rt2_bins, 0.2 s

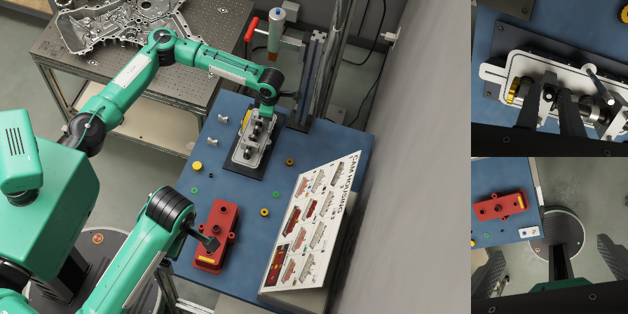R 501 -18 524, 0 0 -100, 0 -100 0, 110. L 513 634 106, 0 0 -100, 14 -99 0, 21. Base. Camera 747 -351 1672, -16 45 -88, 94 34 1

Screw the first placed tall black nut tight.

0 128 128 128 128 128 128 0 128 128 128 128 128 208 206 128 128 128
